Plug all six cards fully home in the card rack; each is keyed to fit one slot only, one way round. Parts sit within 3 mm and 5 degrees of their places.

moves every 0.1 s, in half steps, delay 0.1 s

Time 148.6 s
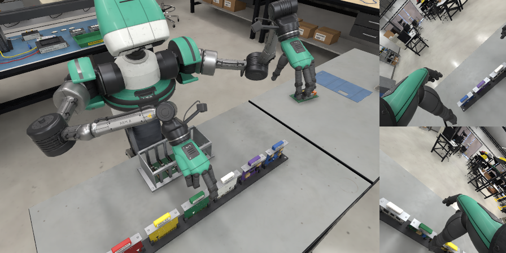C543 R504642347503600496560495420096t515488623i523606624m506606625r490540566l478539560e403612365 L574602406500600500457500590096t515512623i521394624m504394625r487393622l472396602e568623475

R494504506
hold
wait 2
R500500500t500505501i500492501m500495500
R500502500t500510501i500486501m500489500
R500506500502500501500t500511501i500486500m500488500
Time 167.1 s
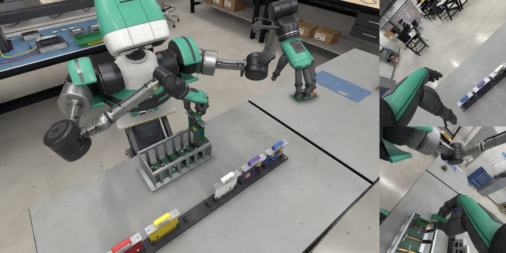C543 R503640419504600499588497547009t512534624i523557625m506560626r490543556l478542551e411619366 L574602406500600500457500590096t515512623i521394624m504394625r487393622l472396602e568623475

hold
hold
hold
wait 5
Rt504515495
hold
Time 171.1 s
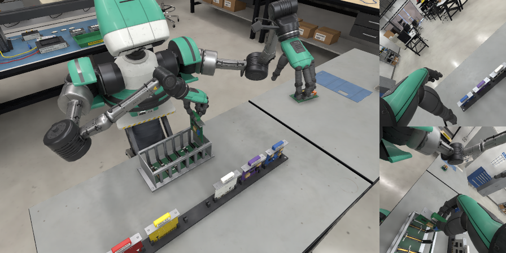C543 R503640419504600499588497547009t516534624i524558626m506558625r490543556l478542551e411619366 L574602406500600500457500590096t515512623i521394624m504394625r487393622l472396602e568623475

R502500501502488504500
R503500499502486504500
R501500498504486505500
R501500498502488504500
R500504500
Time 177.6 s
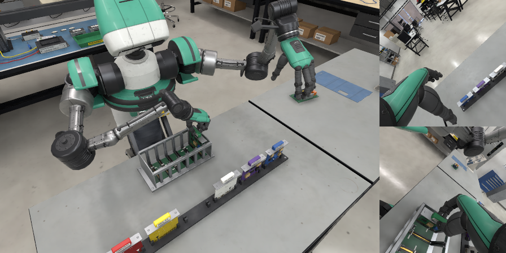C543 R504662419500600500582500557009t515534624i523557625m506558625r490543556l478542551e411631367 L573602406500600500457500590096t515512623i521394624m504394625r487393622l472396602e568623475

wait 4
Rt503523492i498489496m499491496l501499501
Rt504533485i497484493m499485493r500500501
Rt505536482i497482492m499484491
Rt505536482i497481492m499483491r500500499
Rl500501499
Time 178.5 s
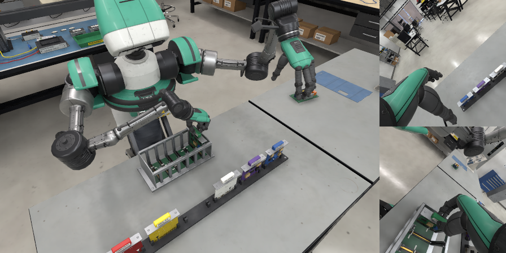C543 R504661419500600500582500557008t515535624i524557625m507558625r490543557l479541552e411630367 L574602405500600500457500590096t515512623i521394624m504394625r487393622l472396602e568623475

R498500503
R498502503
R498504503
R498506503
hold
R498508503
R498510503
R498512503
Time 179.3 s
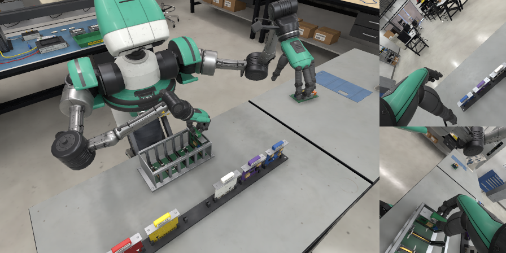C543 R504661418500600500582500557008t516534624i528556625m508557625r490543556l478542551e411630367 L574602405500600500457500590096t515512623i521394624m504394625r487393622l472396602e568623475

R498512503
R498514503
R498516503
hold
R499518502t505537482i492482491
R499520502
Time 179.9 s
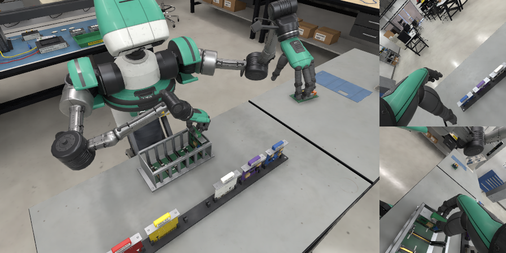C543 R504662419500600500582500557007t516534624i527556625m508557625r490543556l478542551e411631367 L574602406500600500457500590096t515512623i521394624m504394625r487393622l472396602e568623475

R499520502
R500518500
R500518500i501482493
R500518500
Rt505536482
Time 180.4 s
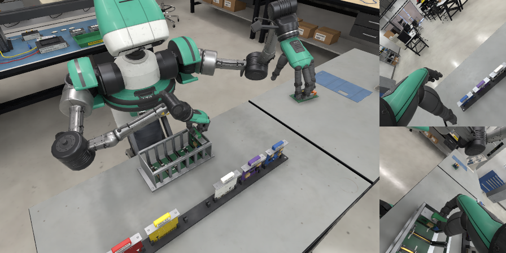C543 R504663419501600500582500557007t515535624i521557625m507557625r490543556l478542551e411632367 L573602406500600500457500590096t515512623i521394624m504394625r487393622l472396602e568623475

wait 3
R499514502
R499510502
R499508502
R499504502
R499500502
R499498502
R499496502
hold
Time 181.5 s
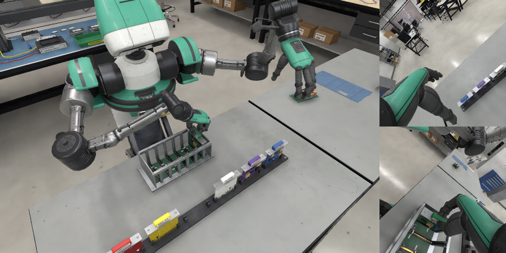C543 R504663419500600500582500557008t515535624i522557626m507557625r490543556l478542551e411631367 L574602405500600500457500590096t515512623i521394624m504394625r487393622l472396602e568623475

hold
Rt502519493i499490496m499491496
Rt500501500i500499500m500499500
Rt500499500i500501500m500501500
R499498502t500499500i500502500m500502500
Rt500499499i500502499m500502499
Rt500498500i499503500m500502500
Rt500495500i500506500m500506500r500498504l500498503
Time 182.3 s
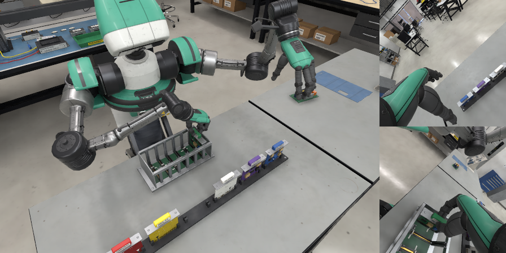C543 R503662419500600500582500557014t515531624i522560625m508560625r490543556l478542551e411631367 L574602406500600500457500590096t515512623i521394624m504394625r487393622l472396602e568623475

Rt500496500i501505500m499505500r500499504l500499503
Rt500498500r500498507l501498506
Ri501501500l500499503
Rt500501500i501500500r500500503l500500503
Rr500500502l500500502
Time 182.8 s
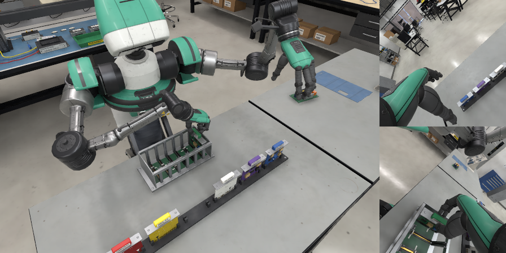C543 R504662419500600500582500557023t515528625i523565625m507565625r490541563l478540557e411631367 L574602406500600500457500590096t515512623i521394624m504394625r487393622l472396602e568623475

Rr500500502
hold
Rr500500502l500500501
Rt500497500i500502500m500502500
R500496500t500496500i500504500m500504500
R499492502l501499501
R499486502
R500480500
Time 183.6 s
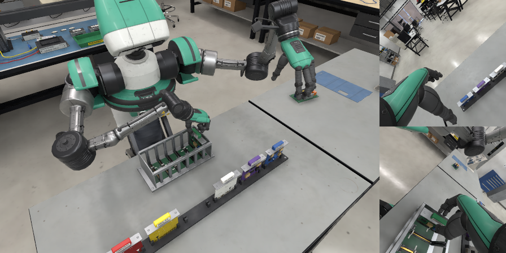C543 R504662419500600500582500557028t515525624i524568625m507568625r490541566l478540559e411631367 L574602406500600500457500590096t515512623i521394624m504394625r487393622l472396602e568623475

R500474500
R500472500
R499472497
R495472492500502500500
R493474484500506500500
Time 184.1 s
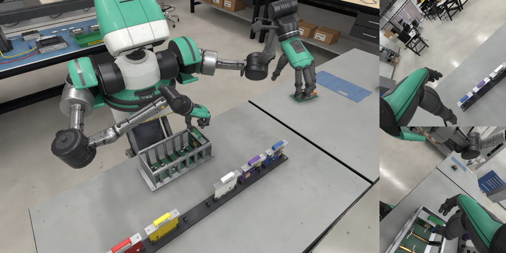C543 R503656419500600500582500557030t515524624i524569626m507569625r490541566l479539560e412628367 L574602406500600500457500590096t515512623i521394624m504394625r487393622l472396602e568623475

R489476477500508500500
R485482467500512500500
R479488461500516500500
R476494452500520500500e455492493
R474500446500522500500e449492495
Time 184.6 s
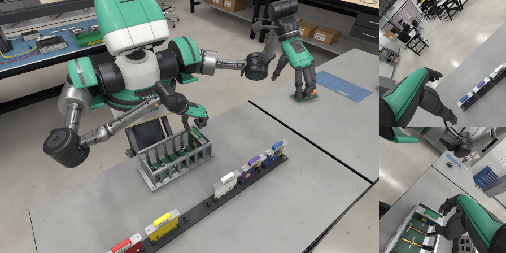C543 R500651412500600500587500550030t515524624i524569626m507569625r490541566l479539560e407626366 L574602406500600500457500590096t515512623i521394624m504394625r487393622l472396602e568623475

R470502439500524500500
R466500434500528500500
R463498427500530500500
R460498424499532502500
R460500421499534502500
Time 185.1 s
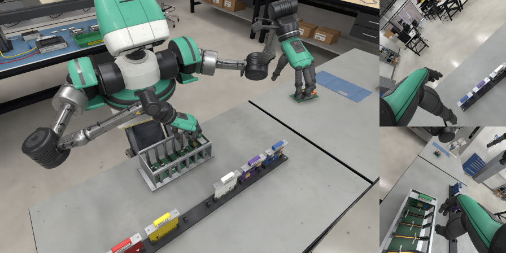C543 R493650396501600500596499529030t515524624i524569626m507569625r490541566l479539560e392625365 L574602406500600500457500590096t515512623i521394624m504394625r487393622l472396602e568623475

R461500419500536500500
R460500416500536500500
R457500414500538500500
R458500413499538502500
R458500413499538502500e457488513
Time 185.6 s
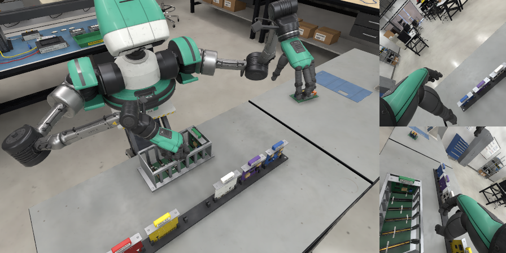C543 R482651375500600500600500498030t515524624i524569626m507569625r490541566l479539560e377625367 L574602406500600500457500590096t515512623i521394624m504394625r487393622l472396602e568623475

R457500410499538502500
R455500409498540499500
R454500411500540500500
R454498415500538500500
R457496417500536500500
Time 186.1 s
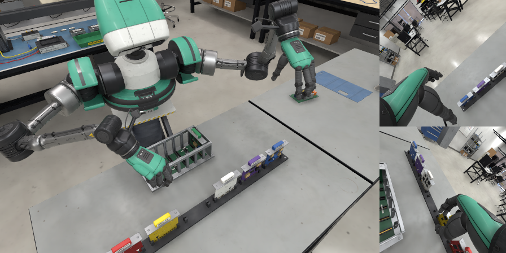C543 R471651353500600500593500465030t515524624i524569626m507569625r490541566l479539560e367624371 L574602406500600500457500590096t515512623i521394624m504394625r487393622l472396602e568623475

R459498418497536501500
R460498421497534501500
R462498425500532500500
R464498429500530500500e497492501
R467498432500528500500e497490501
